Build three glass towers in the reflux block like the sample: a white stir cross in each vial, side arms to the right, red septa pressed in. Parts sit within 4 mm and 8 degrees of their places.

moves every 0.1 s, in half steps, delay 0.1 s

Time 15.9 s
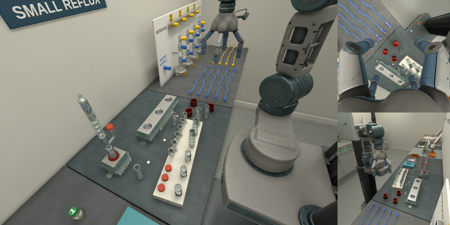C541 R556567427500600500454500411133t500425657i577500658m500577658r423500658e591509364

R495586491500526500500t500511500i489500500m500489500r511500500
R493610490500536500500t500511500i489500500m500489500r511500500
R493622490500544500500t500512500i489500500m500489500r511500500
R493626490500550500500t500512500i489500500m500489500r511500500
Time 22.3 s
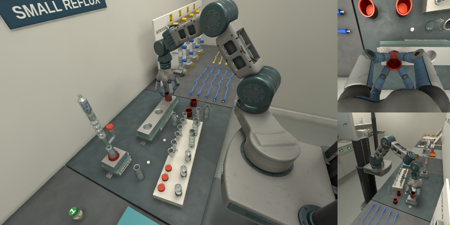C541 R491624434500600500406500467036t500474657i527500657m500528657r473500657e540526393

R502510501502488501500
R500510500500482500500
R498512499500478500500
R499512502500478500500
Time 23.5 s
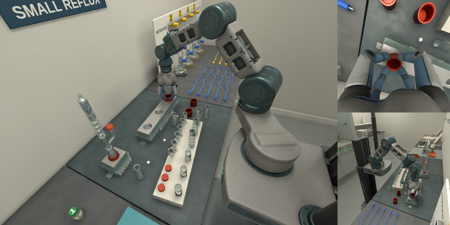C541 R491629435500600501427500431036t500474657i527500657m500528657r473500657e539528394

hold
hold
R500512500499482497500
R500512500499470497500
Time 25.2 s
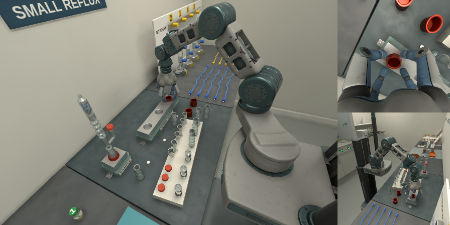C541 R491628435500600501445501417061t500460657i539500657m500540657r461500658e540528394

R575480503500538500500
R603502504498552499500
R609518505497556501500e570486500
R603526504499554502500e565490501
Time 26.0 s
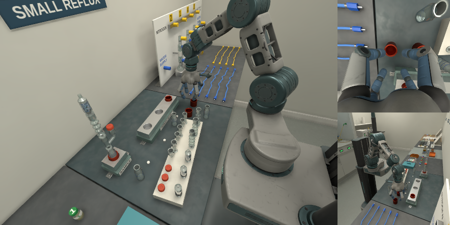C541 R525630436499600500407499462064t500458657i541500657m500541657r458500658e562521392

R515514500
R506508501500502500500
R503504499
R500504500
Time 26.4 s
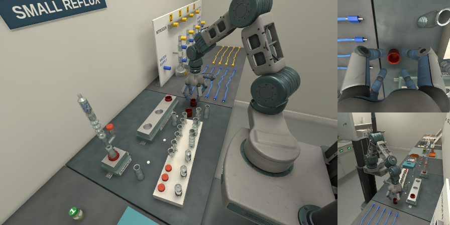C541 R530633436500600500405500468064t500458657i541500657m500541657r458500658e564521392

hold
hold
hold
R500520500t500506500i494500500m500495500r506500500
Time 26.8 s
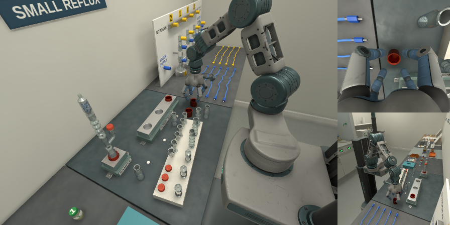C541 R530633436500600500405500468064t500458657i541500657m500541657r458500658e563521393

R498540499t500512500i488500500m500488500r512500500
R498536499t500512500i488500500r512500500
R498518499t500512500i488500500m500488500r512500500
R500506500t500502499i497500499m500497499r503500499
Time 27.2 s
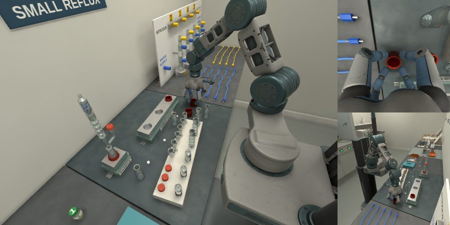C541 R529639436500600500405500468045t500469658i532500657m500533657r468500658e561524395

R500502500t500505498i492500497m500491497r509500497
R500502500t500510495i485500493m500484493r516500493
Rt500513494i481500491m500481491r519500491
Rt500512495i482500492m500482492
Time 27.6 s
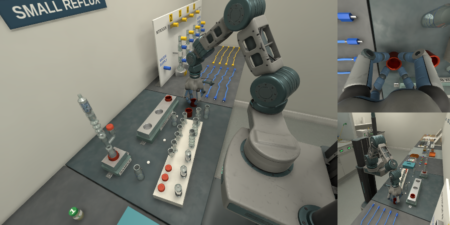C541 R529640436500600500405500468037t500473657i528500657m500528657r472500657e561524395

R500498500t500511496
R498488499
R493474497
R474458484
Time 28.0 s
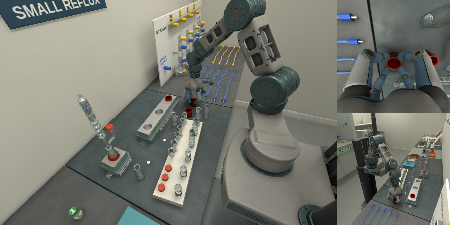C541 R529639436500600500405500468036t500473656i528500656m500528657r472500657e561524395

R451448467
R430446447
R414448431
R406456425
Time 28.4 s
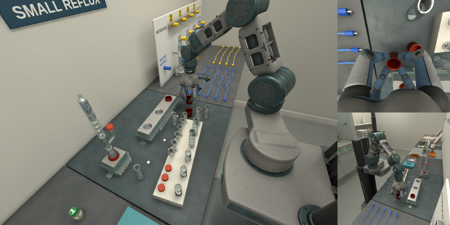C541 R520629429500600500405500468036t500473656i528500656m500528657r472500657e559519388

R402464426
R397470437
R396478449
R404490464e443518496
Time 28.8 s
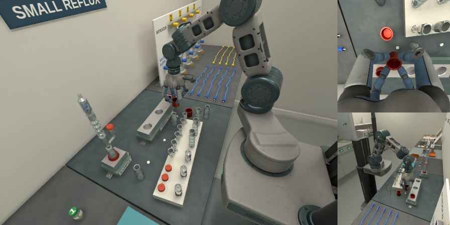C541 R499621414500600501405500468036t500473656i528500656m500528657r472500657e550517381

R418498477
R440504487
R455510493
R475512498
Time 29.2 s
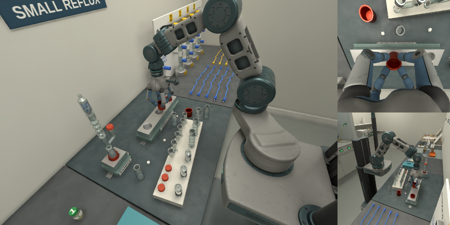C541 R481620408501600500405501468036t500473656i528500656m500528657r472500657e538520380

R491510500
R497506501
hold
R500502500
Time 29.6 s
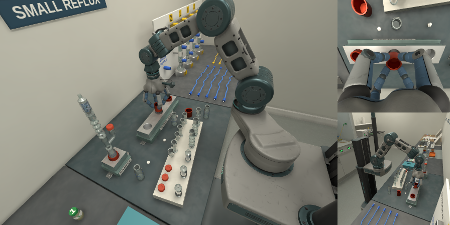C541 R477622408500600500405500468036t500473656i528500656m500528657r472500657e535522381

hold
R503502499
hold
R500502500
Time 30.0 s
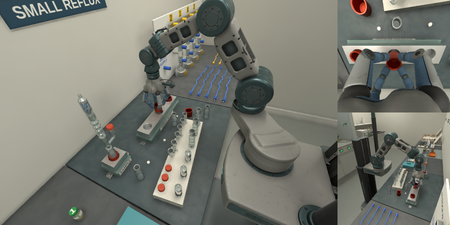C541 R478622408500600500405500468036t500473656i528500656m500528657r472500657e535522381

hold
hold
hold
hold
R501504498
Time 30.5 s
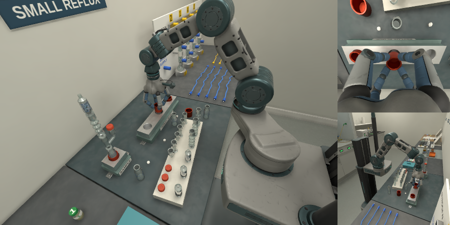C541 R478623408500600500405500468036t500473656i528500656m500528657r472500657e534522381

R503508499
R503510499500498500500
R500510500500496500500
R500510500500490500500
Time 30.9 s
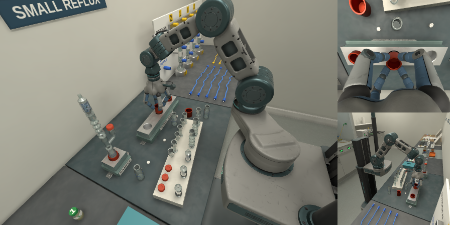C541 R478624408500600500406500467036t500473656i528500656m500528657r472500657e534523381

R500510500500484500500
R501510498500480500500
R500512500500478500500
R500510500500476500500
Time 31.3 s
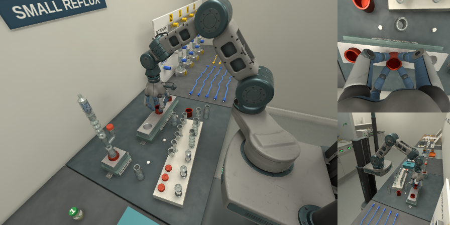C541 R478627408500600500412500453036t500473656i528500656m500528657r473500657e533524381

R500510500500476500500
R500514500500476500500
R500516500500476500500
R500518500500476500500
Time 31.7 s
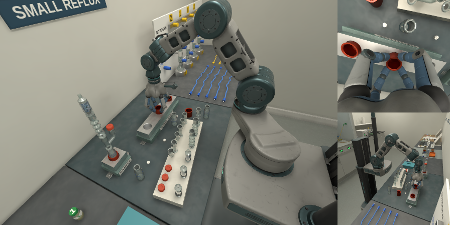C541 R478628408500600500419500441036t500473656i528500656m500528656r473500656e533524382

R500518500500476500500
R501516498498474499500
R501514498499476497500
R500514500501484498500
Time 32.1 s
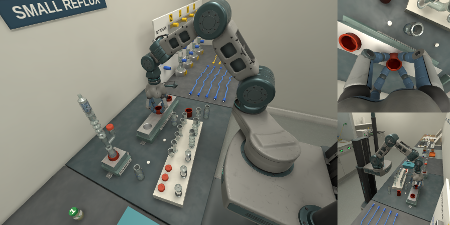C541 R478629408500600500432500427036t500473656i528500656m500528656r473500656e532525382

hold
hold
R502510501498484499500
R502510501498472499500m501482492r516500493
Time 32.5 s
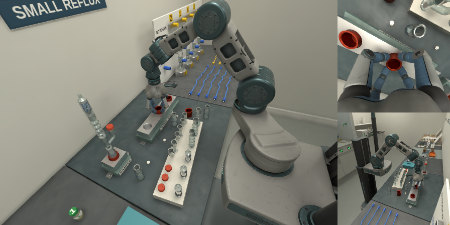C541 R478629408500600500437500422036t500473656i528500656m500528656r473500656e532525382

R502510501500478500500
hold
R501508498
hold
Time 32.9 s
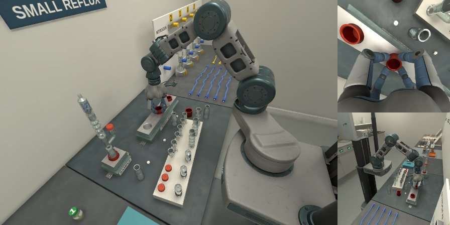C541 R478629408500600500444500417036t500473656i528500656m500528656r473500656e533525382

R500508500500496500500m501482492
R500508500500484500500m501482492
R501508498498472499500m501482492
R500508500499478497500m501482492
Rm501482492
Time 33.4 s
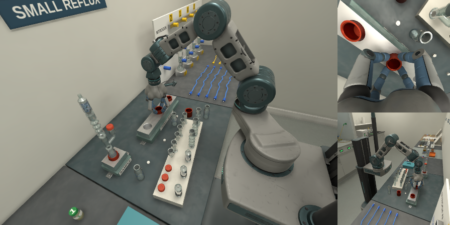C541 R478630407500600500452500412036t500473657i528500656m500528656r473500656e533525382

R500498500502498501500m502482492
Rm502482492
Rm502482492
Rt500508496i486500494m501486494r512500495
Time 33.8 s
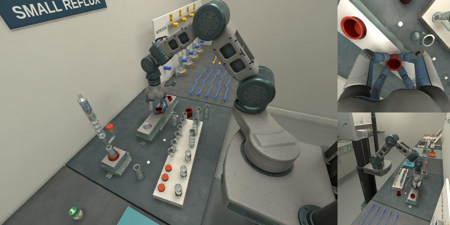C541 R478630408500600500456500410036t500473657i528500656m500528656r473500656e532525382

Rt500503499i495500498m500495498r504500498
R500502500t500499500i501500500m500501500r499500500
Rt500497500i503500500m500503500r497500500
R500498500t500495500i505500500m500505500r495500500
R501486498t500487500i513500500m500513500r487500500
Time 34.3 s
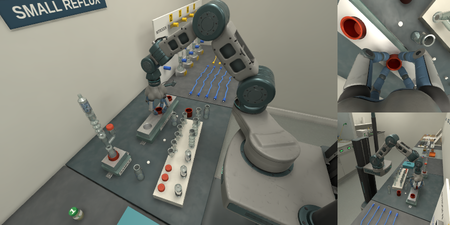C541 R478631408500600500456500410041t500470657i530500657m500530657r470500656e532525382

R504474500500502500500i511500501m500510501r489500501
R527462503498512499500t500493501
R556458507498526499500
R591470512500544500500i501500500m500501500
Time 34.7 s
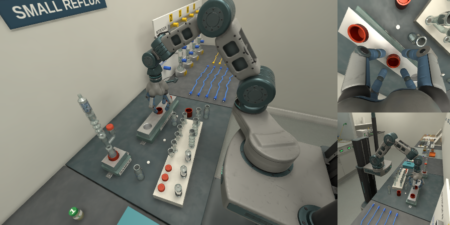C541 R482624408500600500450500413063t500459657i541500657m500540657r459500657e536523381

R615488516500560500500
R623504518500566500500
R617516517498564499500e580486498
R595528512498552499500
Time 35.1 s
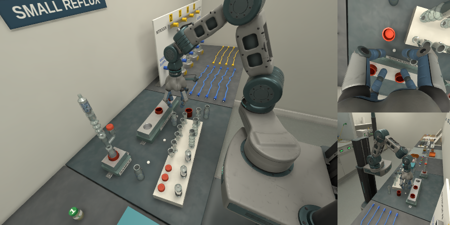C541 R509623412499600500415500448063t500459658i542500657m500541657r459500657e557515379

R572538510498538499500
R541540505501524498500
R521534503501514498500
R508522501
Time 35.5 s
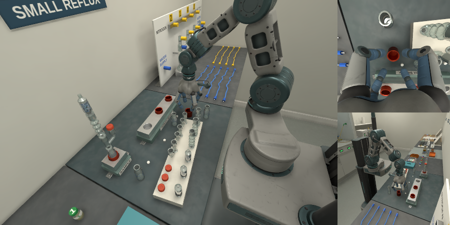C541 R519630413500600500406500466063t500459658i542500657m500541657r459500657e561516381

R502512501500502500500
R500506500
hold
hold
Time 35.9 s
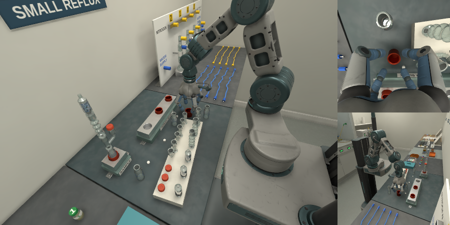C541 R520633413500600500405500468063t500459658i542500657m500541657r459500657e560517382

hold
R498522499t500513500i488500500m500489500r512500500
R498542499
R498538499t500513500i488500500m500488500r512500500
R500520500i493500500m500490500r507500500
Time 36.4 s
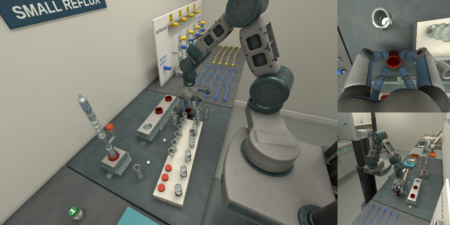C541 R520639413500600500405500467044t500470658i532500658m500532657r468500657e557518384

Rt500505500i495500500m500495500r505500500
R500502500t500503499i498500499m500498499r502500499
Rt500507497i491500496m500491496r509500496
Rt500512494i484500493m500483492r516500493
Rt500514493i480500491m500478490r520500491
R500498500
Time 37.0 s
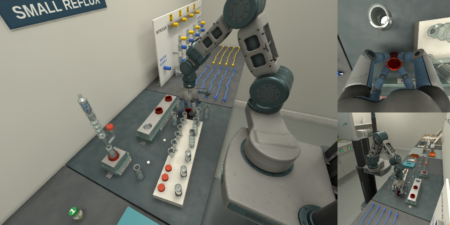C541 R520640413500600500405500467036t500474657i528500657m500529657r472500657e556519385

R500488500
R500470500
R495442496
R486418492
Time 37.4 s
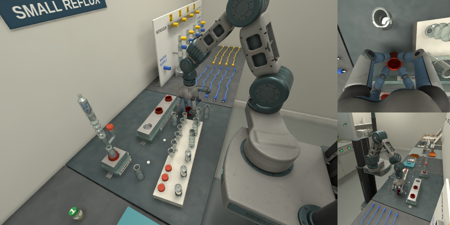C541 R520636413500600500405500467036t500474657i527500657m500529657r473500657e558518384

R467406481
R446410469
R422434454
R403462444
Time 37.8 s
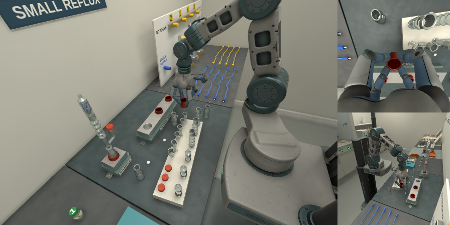C541 R511617408499600501405500468036t500474657i527500657m500529657r473500657e563513376

R392492439
R389512435
R391522436e415524495
R396524438
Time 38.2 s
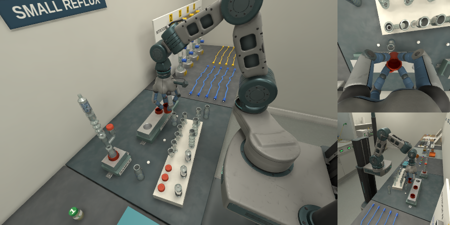C541 R488616395500600500405500468036t500474657i527500657m500529657r473500657e549514373

R410524447
R424520455
R443514466
R460510476
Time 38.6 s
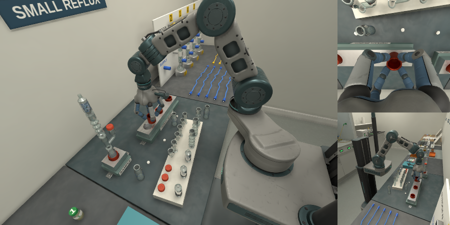C541 R469621384501600500405501467036t500474657i527500657m500529657r473500657e532519371

R475506487
R485504494
R495502498
hold
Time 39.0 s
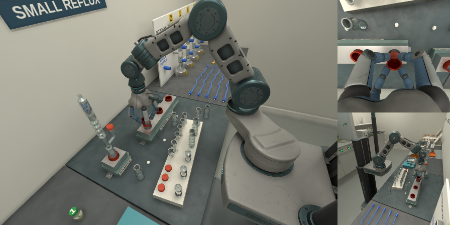C541 R464622381500600500405500468036t500474657i527500657m500529657r473500657e526521370

R500502500
hold
R500502500
hold
hold
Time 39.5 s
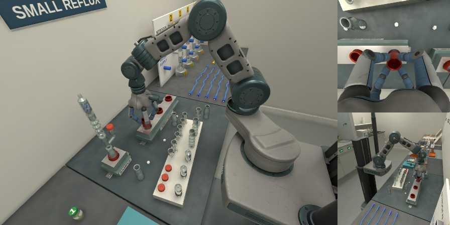C541 R464623381500600500405500467036t500474657i527500657m500529657r473500657e526521370

R500500500
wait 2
R501502498
R503506497499500502500
R505508498t500512495i481501491r519501491
R504510500500498500500i481501491r519501491
